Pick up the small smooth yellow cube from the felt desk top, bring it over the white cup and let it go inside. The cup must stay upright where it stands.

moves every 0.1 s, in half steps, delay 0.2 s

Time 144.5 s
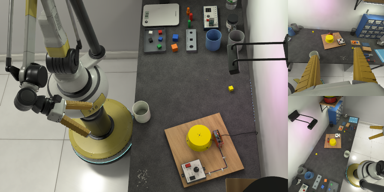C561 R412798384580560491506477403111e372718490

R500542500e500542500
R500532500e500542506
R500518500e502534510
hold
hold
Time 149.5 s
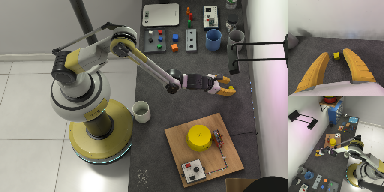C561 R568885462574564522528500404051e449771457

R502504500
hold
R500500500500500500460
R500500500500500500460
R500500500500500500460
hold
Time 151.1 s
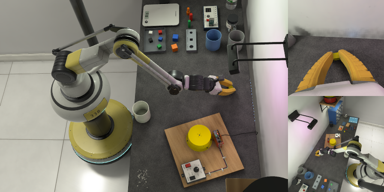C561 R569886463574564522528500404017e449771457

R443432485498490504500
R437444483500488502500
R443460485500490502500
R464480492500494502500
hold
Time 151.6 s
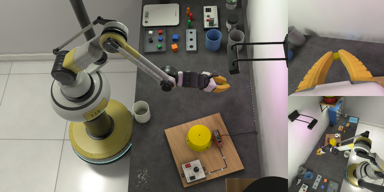C561 R556870459570566526535500406017e436755454

hold
hold
R474486493500498502500
R449474485500494502500
R423466480500490502500
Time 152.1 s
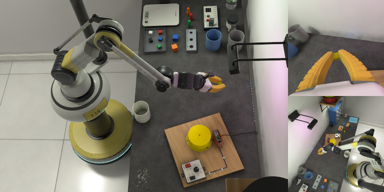C561 R553868459569567528537500407017e434752454

R411470476498488504500
R401472475498488506500
R399476473498488506500
R401482473498488506500
R397486473498488504500
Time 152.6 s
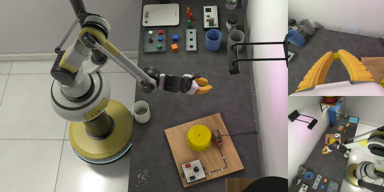C561 R530860453565569532545500411017e419741451

R399488473498488504500
R399490473498488506500
R399492473498490506500
R397494473498490506500
R397498473498488506500
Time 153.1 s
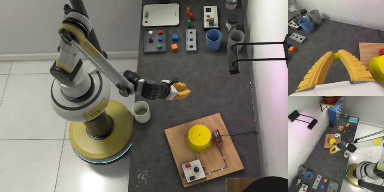C561 R504856445559572537554500416017e403733449

R397500473498488506500
R397504471498490506500
R397508473498490506500
R397514473498490506500
R401518473498490506500
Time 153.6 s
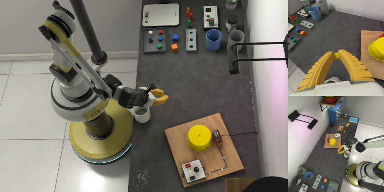C561 R476856438553574541561500421017e391730449

R411520476498492504500
R429520480498492504500
R459512488
hold
hold
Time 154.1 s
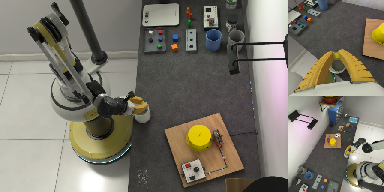C561 R454860432549576543566499425017e387730445

hold
R500514498
R500526498500500500518
R502520498
hold
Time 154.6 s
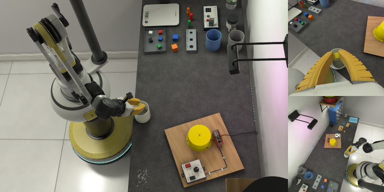C561 R453862432548576543567500426017e389731442

hold
hold
hold
R498496500500500500537
R496472496
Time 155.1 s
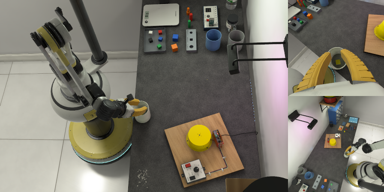C561 R453864431548576543567500426033e390731441

R490444492
R477424483
R465418470
R462426466
R465444470
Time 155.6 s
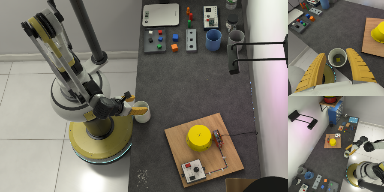C561 R450851428547577543567500426071e376726457

R481470481
R492490492
hold
hold
hold
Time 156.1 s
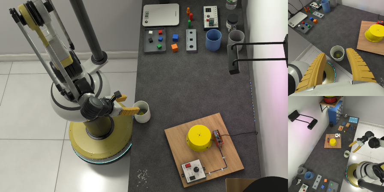C561 R444841423548576543567500426071e370726464

hold
hold
hold
hold
hold
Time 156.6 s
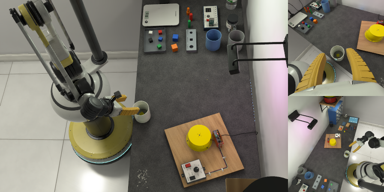C561 R444841423548576543567500426071e370726464

hold
hold
hold
hold
hold
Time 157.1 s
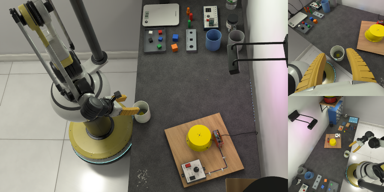C561 R444841423548576543567500426071e370726464

done
